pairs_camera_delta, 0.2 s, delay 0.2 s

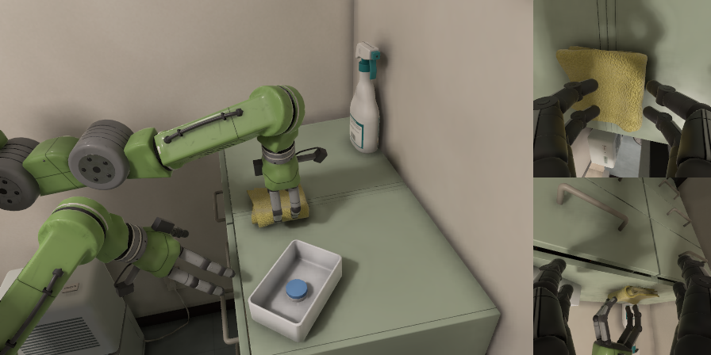R -126 155 755, 55 32 77, -67 -38 64, 126, tips 18 -74 147, 18 74 147, -18 74 147, -18 -74 147. L 33 50 848, 7 63 77, 16 76 -64, 55, tips 18 35 146, 18 -36 146, -18 -36 146, -18 36 146. Camera 556, -11 -80 -59

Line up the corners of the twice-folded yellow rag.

R: position x=+0 y=+0 z=+0 thumb thumb_x=+0 thumb_y=+0 thumb_z=+0 index index_x=+0 index_y=+1 index_z=+0 middle middle_x=+0 middle_y=+0 middle_z=+0 ring ring_x=+0 ring_y=-1 ring_z=+0 | L: position x=-2 y=-10 z=+1 rotation rx=-4.7 ry=+0.8 rz=-0.2 grip=+1 thumb thumb_x=+0 thumb_y=+0 thumb_z=+0 index index_x=+0 index_y=+0 index_z=+0 middle middle_x=+0 middle_y=+0 middle_z=+0 ring ring_x=+0 ring_y=+0 ring_z=+0
